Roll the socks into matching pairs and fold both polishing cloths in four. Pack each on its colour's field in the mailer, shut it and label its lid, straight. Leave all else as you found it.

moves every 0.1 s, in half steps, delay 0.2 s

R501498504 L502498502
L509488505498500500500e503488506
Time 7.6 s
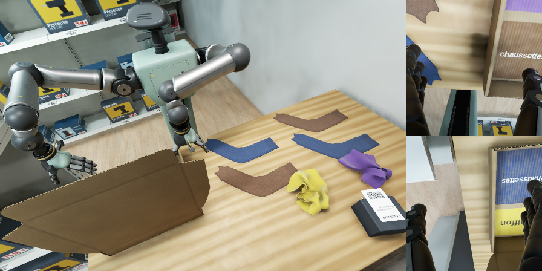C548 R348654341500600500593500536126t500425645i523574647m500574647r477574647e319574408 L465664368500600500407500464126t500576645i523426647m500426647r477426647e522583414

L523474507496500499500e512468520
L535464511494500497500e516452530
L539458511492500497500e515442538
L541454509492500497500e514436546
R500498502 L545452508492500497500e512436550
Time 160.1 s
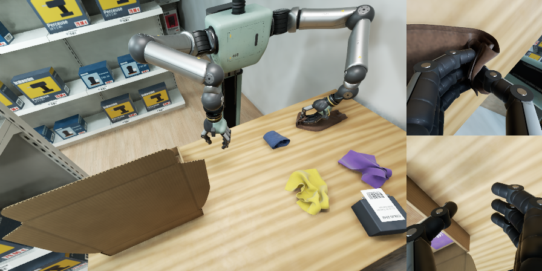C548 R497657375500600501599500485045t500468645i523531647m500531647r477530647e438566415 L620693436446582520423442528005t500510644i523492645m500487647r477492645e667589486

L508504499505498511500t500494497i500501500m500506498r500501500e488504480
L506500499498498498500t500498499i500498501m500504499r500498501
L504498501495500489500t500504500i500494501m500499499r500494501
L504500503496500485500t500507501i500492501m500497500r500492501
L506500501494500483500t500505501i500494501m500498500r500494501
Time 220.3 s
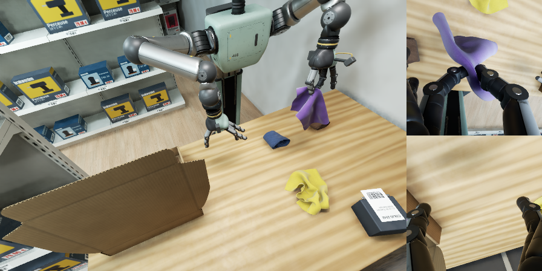C548 R503656375516598491598486517117t500431646i523601631m500566648r477598634e430568419 L593616397494597476414483451000t500508646i523416642m500491648r477416641e638542477

R516494504491476489500t500502500i500501500m500497501
R518494504491476489500t500507501i500496503m500490502r500499501
R520494505490476487500t500502500i500500501m500497500r500501499
R522494503490474487500t500503500m500498499
R520494503491474489500t500502499m500500498r500502498
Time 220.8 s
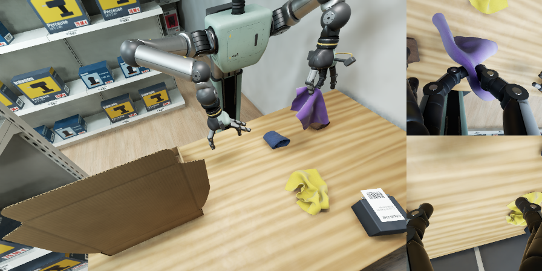C548 R508655375527595488590479537108t500435646i523600631m500561648r477601631e426571421 L593616397494597476414483451000t500508646i523416642m500491648r477416641e638542477

R520494503489474489500m500498499
R520494503490474487500t500503500i500502498m500496500e487524504
R520494505490474487500t500504500m500496500
R520494505490474487500t500504500m500495500
R520492505490474487500
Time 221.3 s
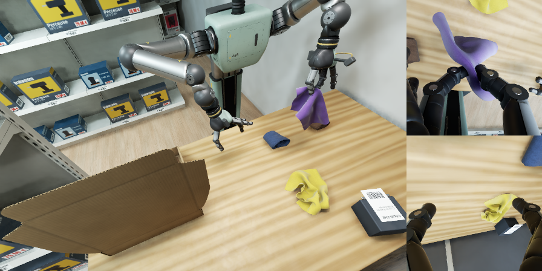C548 R514654376543590488574473562101t500439645i523600631m500557647r477600631e420577424 L593616397494597476414483451000t500508646i523416642m500491648r477416641e638542477

R520492503490472487500t500503500m500495500
R520494501490472487500t500503500
R522494503490474487500m500495500
R522494503490474487500t500503500m500497500
R522494503489474489500t500504500m500496500
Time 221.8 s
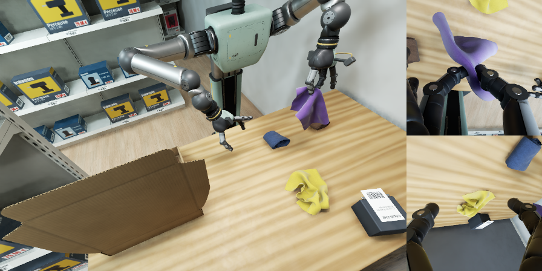C548 R520652376556583493552472581090t500443645i523600632m500551647r477600631e418581425 L593616397494597476414483451000t500508646i523416642m500491648r477416641e638542477

R522494503489472489500t500504500m500497500
R522494501490474487500t500504500m500495500
R520494501490474487500t500504500
R518494502492474487500t500504500m500495500
R520494503492474487500t500504500m500497500
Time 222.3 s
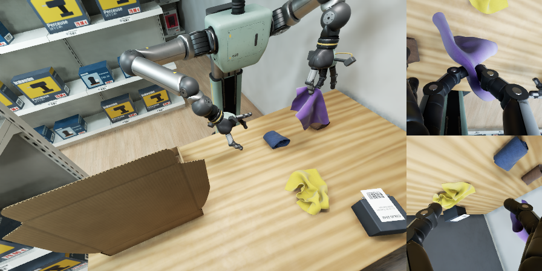C548 R525651376566575500526476594080t500448645i523600632m500546646r477600631e419582424 L593616397494597476414483451000t500508646i523416642m500491648r477416641e638542477

R520496503489476489500t500505500m500496500e518494486
R520494503489476489500
R520492503491476489500t500504500m500496500
R518494502491478489500t500503500
R518494502491478489500t500505500m500496500
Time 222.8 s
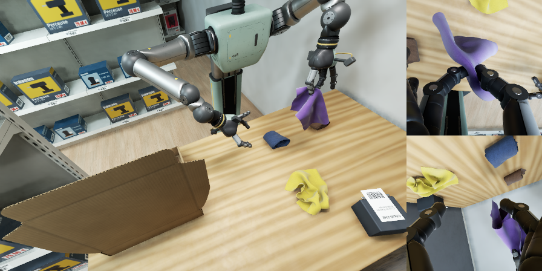C548 R530650376573568511501483599071t500453645i523600632m500541646r477600631e423582421 L593616397494597476414483451000t500508646i523416642m500491648r477416641e638542477

R516494502491478489500t500503500
R516496502491480491500t500504500m500496500
R516494502493480491500t500504500
R516494500493482491500t500505500m500497500
R516494502493482491500t500505500
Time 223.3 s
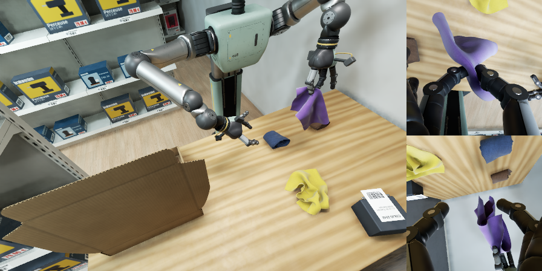C548 R534649376575563520482491598062t500457645i523600632m500537647r477600631e426582418 L593616397494597476414483451000t500508646i523416642m500491648r477416641e638542477

R514494502493482491500t500505500m500497500
R514494504493484491500t500505500
R512496504495488493500t500502500m500497500r500502498
R508498503t500506499i500501499m500491499r500500499
R504498503498498500500t500501500i500503497m500499500r500502498
